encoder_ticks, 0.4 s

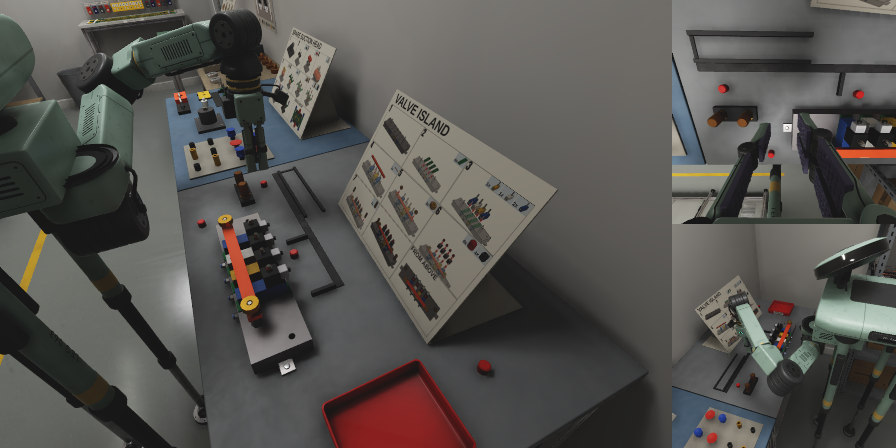R joints -88 108 59 125 53 106 -46, 511 107 158, -8 -1 -100, 0 -100 1, 33. Torso joints 617. Base. Camera 426 -584 517, 27 72 -64, 91 -40 -6
1044,3276,2722,3466,2650,3253,1520,33,617,0,0,2048

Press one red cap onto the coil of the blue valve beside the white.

939,3246,2812,3422,2774,3211,1717,33,618,0,0,2048
